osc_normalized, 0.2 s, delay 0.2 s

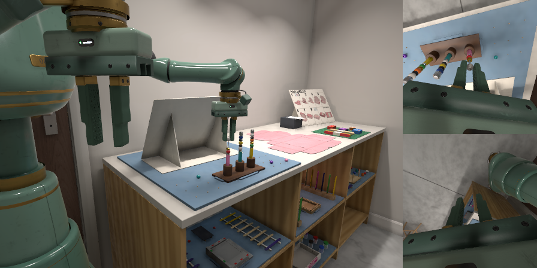R 417 -168 1073, 0 0 -100, -100 -8 0, 26. L 488 352 952, 0 -1 -100, -86 -50 1, 14. Base. Camera 607 -412 1142, -26 94 -23, 96 27 0

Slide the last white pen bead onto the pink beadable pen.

[0.000, 0.000, 0.000, 0.000, 0.000, 0.000, 0.53, -0.005, 0.001, -0.025, -0.002, -0.008, 0.000, 0.80, 0.000, 0.000, 0.000]
